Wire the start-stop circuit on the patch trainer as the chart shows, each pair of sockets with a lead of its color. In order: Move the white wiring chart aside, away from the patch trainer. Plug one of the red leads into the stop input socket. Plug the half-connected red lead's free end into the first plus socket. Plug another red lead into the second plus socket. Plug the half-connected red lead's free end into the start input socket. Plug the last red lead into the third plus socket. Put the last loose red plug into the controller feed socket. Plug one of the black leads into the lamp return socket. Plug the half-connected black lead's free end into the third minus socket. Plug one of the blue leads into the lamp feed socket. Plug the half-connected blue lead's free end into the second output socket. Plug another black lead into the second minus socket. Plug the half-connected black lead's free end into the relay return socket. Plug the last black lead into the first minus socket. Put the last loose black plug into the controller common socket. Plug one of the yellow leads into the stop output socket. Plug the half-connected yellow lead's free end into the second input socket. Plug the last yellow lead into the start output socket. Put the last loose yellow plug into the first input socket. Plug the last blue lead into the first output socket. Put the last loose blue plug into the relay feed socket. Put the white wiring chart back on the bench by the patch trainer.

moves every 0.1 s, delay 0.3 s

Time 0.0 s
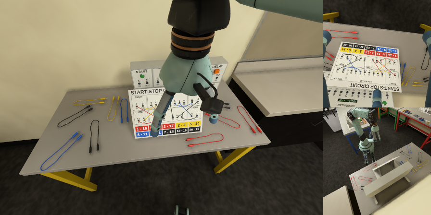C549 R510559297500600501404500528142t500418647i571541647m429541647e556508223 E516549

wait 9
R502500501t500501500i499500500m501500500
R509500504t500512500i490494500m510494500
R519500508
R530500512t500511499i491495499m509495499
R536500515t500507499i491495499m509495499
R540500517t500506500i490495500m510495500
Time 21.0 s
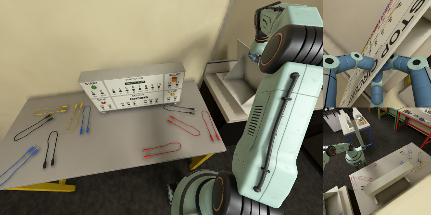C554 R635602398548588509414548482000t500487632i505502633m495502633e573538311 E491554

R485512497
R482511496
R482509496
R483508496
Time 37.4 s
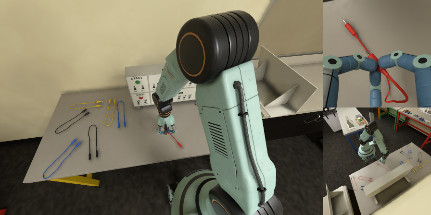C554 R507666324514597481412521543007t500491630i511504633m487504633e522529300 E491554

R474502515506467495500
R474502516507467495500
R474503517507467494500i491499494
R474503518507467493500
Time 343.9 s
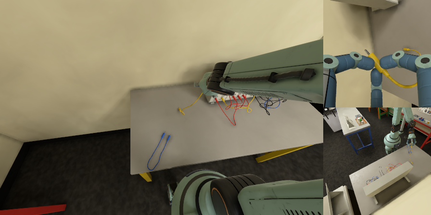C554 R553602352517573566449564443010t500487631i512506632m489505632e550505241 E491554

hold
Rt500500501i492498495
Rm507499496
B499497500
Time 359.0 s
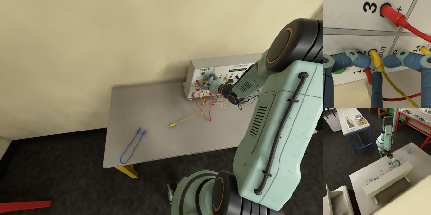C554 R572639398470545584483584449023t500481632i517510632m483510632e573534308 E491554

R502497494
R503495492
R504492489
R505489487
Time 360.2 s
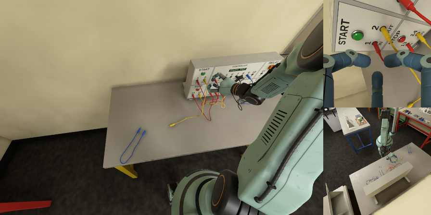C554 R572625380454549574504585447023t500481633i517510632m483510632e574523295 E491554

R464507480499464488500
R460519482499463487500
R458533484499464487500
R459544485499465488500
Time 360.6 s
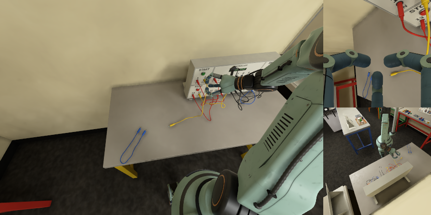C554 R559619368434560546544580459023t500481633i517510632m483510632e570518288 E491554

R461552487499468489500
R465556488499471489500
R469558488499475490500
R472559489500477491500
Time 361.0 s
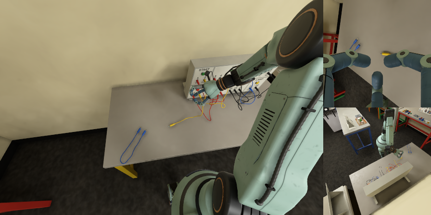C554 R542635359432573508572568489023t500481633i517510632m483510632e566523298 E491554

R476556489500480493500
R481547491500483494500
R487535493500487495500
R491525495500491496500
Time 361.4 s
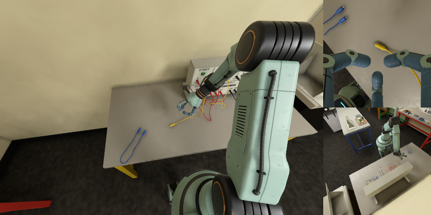C554 R529661354444582484580558518023t500481633i517510632m483510632e558536313 E491554

R496512498
R499504499
hold
hold
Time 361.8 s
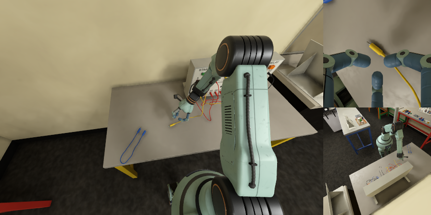C554 R524675351453585474579553532023t500481633i517510632m483510632e551547322 E491554

hold
hold
R494509494500501500500
R489518489500502500500
R489521489500502500500
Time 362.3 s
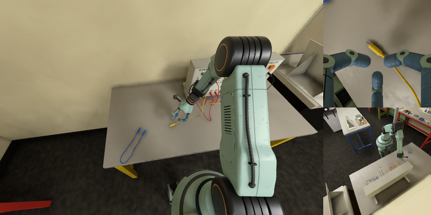C554 R524675351453585475579553532023t500481633i517510632m483510632e551547322 E491554

R492520492500503500500
R495517494500503500500
R498515496500503500500
R499511499
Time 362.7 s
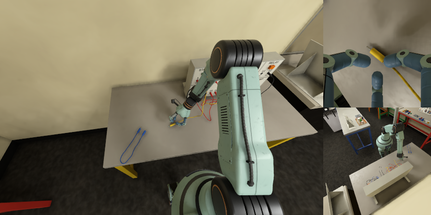C554 R520682347453585476580553530023t500481633i517510632m483510632e549550324 E491554

R499509500
R497505499
R495503497
R495504497
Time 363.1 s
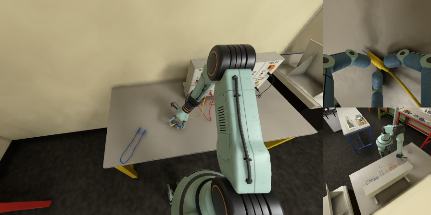C554 R519688345452585477581553527023t500481633i517510632m483510632e548555327 E491554

R497505498i501502502
Ri501503502
Rm499500501
Ri502505503
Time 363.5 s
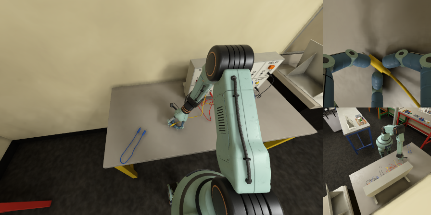C554 R518689345452585479581552527022t500481633i516508631m483510632e547555327 E491554

hold
Rm499501502
R498503500i502506504
R498503501498501500500t500505500i497502503m503499502
Ri497500502m504498501
Rt500505500i496499501m505498500
Rt500499500i496498500m506498499
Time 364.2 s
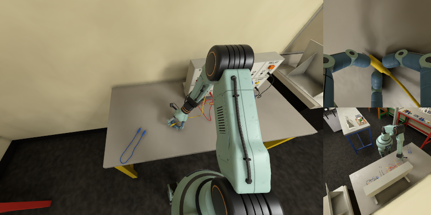C554 R518689346452585479581552527021t500481633i516508632m483509633e547555327 E491554

Rt500499500i495498500m501500499
Ri495498500
Rt500502499i498501499m503499498
Rt500504498i496500497m506497497
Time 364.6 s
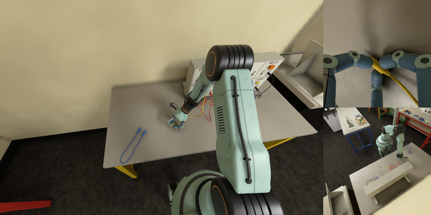C554 R517689346452585479581552526013t500484632i512505633m487507633e547555327 E491554

R500502499
R500501499
R500499500
R501497500
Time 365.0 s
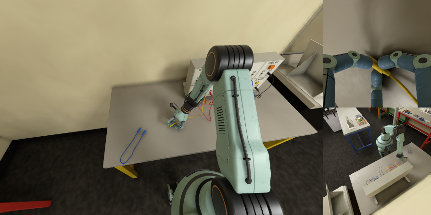C554 R517689346452585479581552526012t500485631i511504632m487507633e547555327 E491554

R502494501t500500501i494500497
R502491501
R502489501m505499497
R503487501
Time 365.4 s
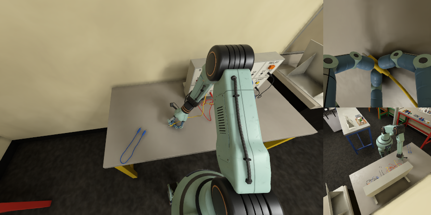C554 R518688345452585478581552526010t500487630i511504632m488506632e548555327 E491554

R503487501
R502491501
hold
R500500500m506500497
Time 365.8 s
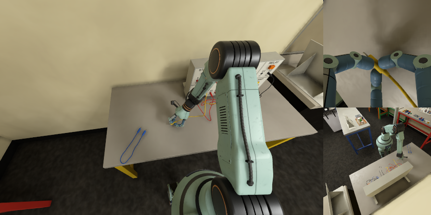C554 R519683346452585478581552526010t500486631i511504632m488506633e548551325 E491554

hold
hold
Ri494500496
hold
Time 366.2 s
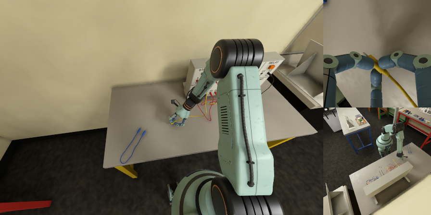C554 R519682346452585478581552526010t500486631i511504632m488506633e549549324 E491554

hold
R499500499t500499501
hold
R500500500
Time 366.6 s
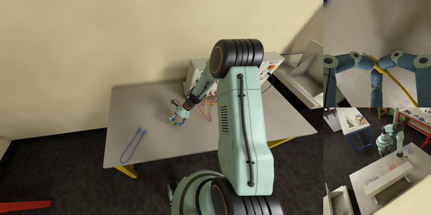C554 R519682346452585478581553526010t500486631i512505632m488506633e549550324 E491554

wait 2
R501487500500503501500t500501499i492499494m507499496
R505474500499507503500i491499494
R518464500497513504500
R533462500495518505500t500501500
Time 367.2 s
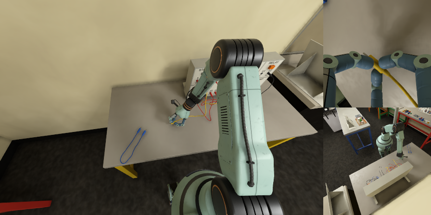C554 R519682346452585478581553526011t500486632i512505632m488506633e548549324 E491554

R547462500494523507500
R556465500494526508500
R560469500493529509500
R559471499492531510500
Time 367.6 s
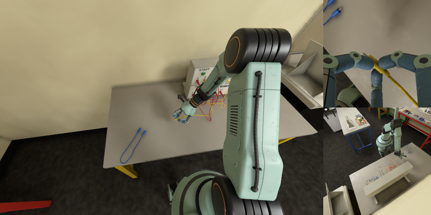C554 R526668346444582484581557509010t500486631i512505632m488506632e556540316 E491554

R559472499492532510500
R559472500493532509500
R558472499492532509500
R559471500492533510500
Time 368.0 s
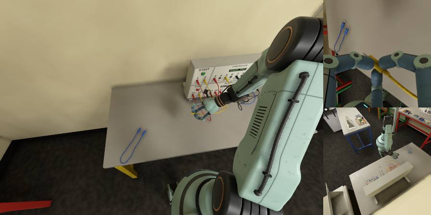C554 R551653347431572504568567469010t500487631i512505632m488506632e574532306 E491554

R558472501493532509500m508499496
R558472504493531509500
R555476516493529509500
R547483531494526508500
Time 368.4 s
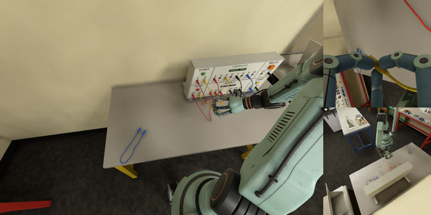C554 R576640348430564531534568436010t500487631i512505632m488506632e586528294 E491554

R530495547495523506500
R513507559496520505500t500500501
R499514562498513503500
R493515557499507501500
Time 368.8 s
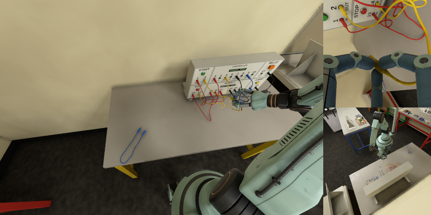C554 R600630355440560553494563422010t500487631i512505632m488507632e592527287 E491554

R492514549500504500500
R491513542
R492511534501502500500
R493508526t500499500
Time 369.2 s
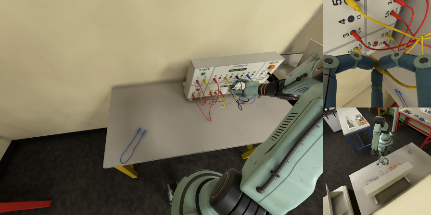C554 R603634379449560561475558422010t500487632i512505632m488507633e593535298 E491554

R496505514t500503498i492497496m508496495
hold
hold
hold
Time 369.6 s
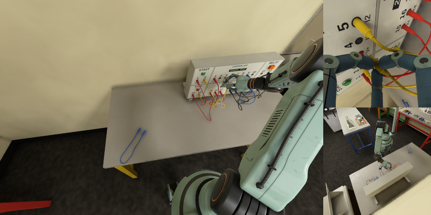C554 R601639394450560563472558423010t500487632i512505632m488507633e592542306 E491554

hold
hold
hold
R499500504495497499500
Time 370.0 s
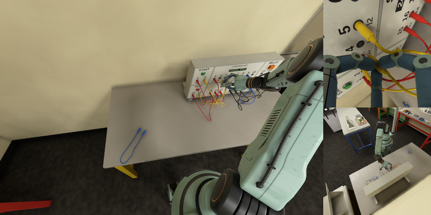C554 R600639396450560563472558423009t500489630i511505633m488506633e592542307 E491554

R498501508490494499500
R498501509488493499500
R499500508488494498500
R500499507493496499500
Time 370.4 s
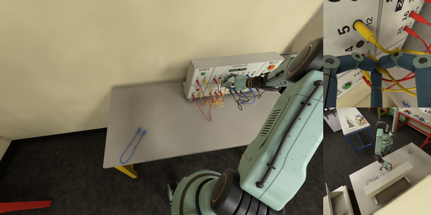C554 R600639396450562561474556421008t500489630i511504633m488506633e591543307 E491554

R499500506
R499500505
R498499505500500499500
R498499505
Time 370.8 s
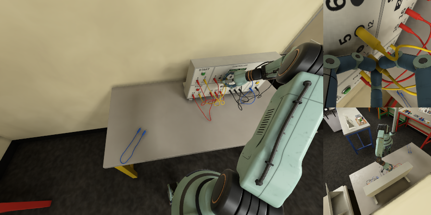C554 R600640399446571546482543412008t500489630i511505633m488506633e591548311 E491554

R498500506501500500500
R498500506506503501500i492496495m509496495
R499500505511507501500t500500501
R499500504513509501500
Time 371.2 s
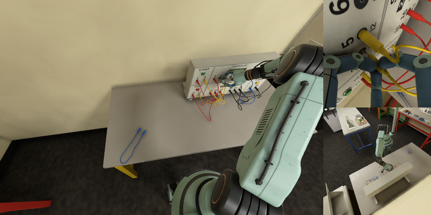C554 R599640400446571546482543412008t500490629i511505633m488506633e591548312 E491554

R500501502513509502500i492495495
R500501502514509502500
R500501502515509502500i491495495
R500501502515510502500
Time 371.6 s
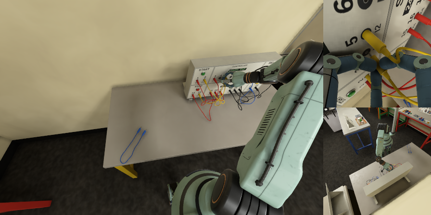C554 R599639402450563560473554420008t500490630i511506633m488505633e591546310 E491554

R500501502513509502500
R500501502509506501500
hold
Rm510498495
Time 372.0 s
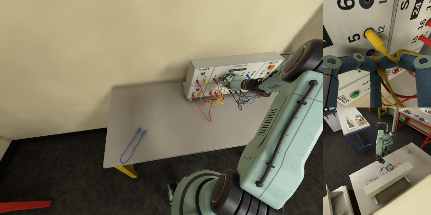C554 R599639402457547577461568438007t500491630i511506633m487504633e591544309 E491554

hold
Rm510498495
hold
Rt500501500
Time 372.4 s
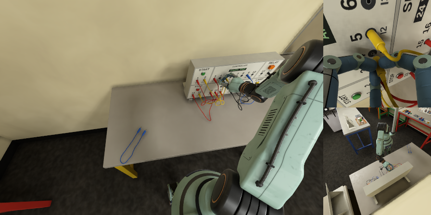C554 R599639402461540583458572445007t500491630i511505633m487504633e591545309 E491554

hold
R501501498
R501501496
R502500494
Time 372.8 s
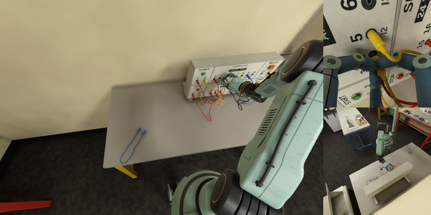C554 R599639402461540583458572445007t500491630i511504633m488503633e591545309 E491554

R501500494
R500500496
hold
hold
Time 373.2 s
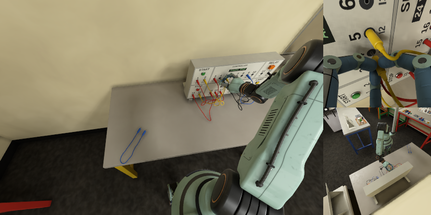C554 R600639401461540583458572446007t500491630i511504633m488503633e591544308 E491554

hold
R500500502502499500500
R500501503504499500500
R500501504503499500500
R500500504
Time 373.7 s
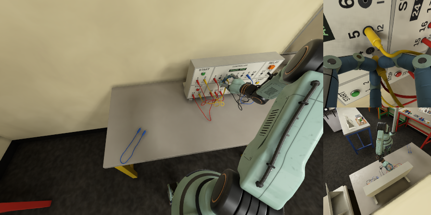C554 R600639400461539583458573446007t500491630i511504633m488503633e591544308 E491554

R499499504501500500500
R499500504
R499500504
R500500504i490497494
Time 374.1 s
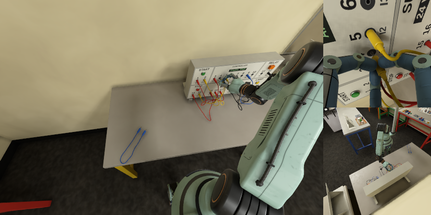C554 R600639402460537584458574448007t500491630i511504633m488503633e592546309 E491554

hold
hold
hold
Rt500504497i486494490m515495491
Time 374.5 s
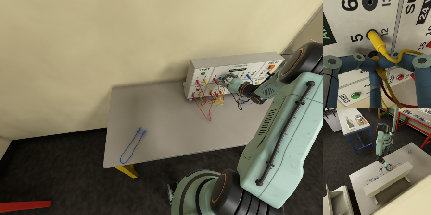C554 R599639403460536584458575448007t500491630i511504633m488504633e592546310 E491554

R499500503t500509494i480491484m520492485
R499500506t500510493i479490483m521491483
R499500508
R500501505t500505496i484493487m516494487
R500500501t500497501i495498495m506499495
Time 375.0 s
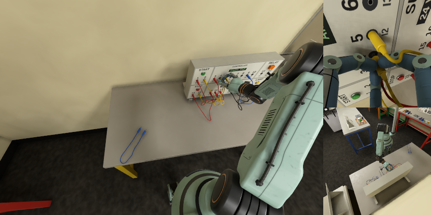C554 R599639403460536584458575448006t500492630i511505633m488504633e592546310 E491554

R500500500t500492503i502503499m499504499
R501501498t500491503i504504499m497505499
R501501490i504505500m497505500
R501502484t500505501i500501500m500502500
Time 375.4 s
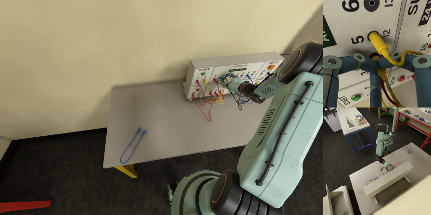C554 R599639404460536584458575448007t500491630i512505633m488504633e592547310 E491554

R500502487t500505500i500501500m500501500
R499502494t500506500
Rt500505500i501500500
R499501500t500501499i498499499m502499499
